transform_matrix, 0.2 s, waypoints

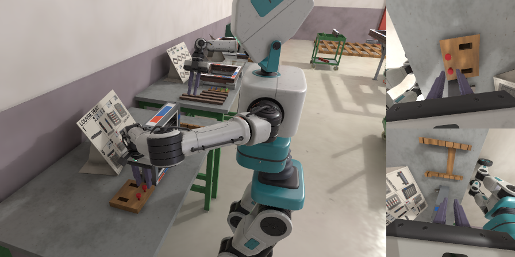R 441 -293 281, 1 48 -88, -100 1 0, 20. L 475 226 67, 0 -15 -99, 100 0 0, 35. Base. Camera 47 966 772, 26 -84 -47, -95 -30 2
right matrix: -0.006 -1.000 0.007 0.441 -0.878 0.009 0.479 -0.293 -0.479 -0.004 -0.878 0.281; gripper: 0.020
left matrix: 0.005 1.000 0.003 0.475 0.989 -0.005 -0.151 0.226 -0.151 0.004 -0.989 0.067; gripper: 0.035
base: 0.000 0.000 0.000

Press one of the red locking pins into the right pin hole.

right matrix: -0.006 -1.000 0.007 0.441 -0.880 0.008 0.475 -0.293 -0.475 -0.003 -0.880 0.281
left matrix: 0.005 1.000 0.002 0.475 0.989 -0.005 -0.150 0.225 -0.150 0.003 -0.989 0.057
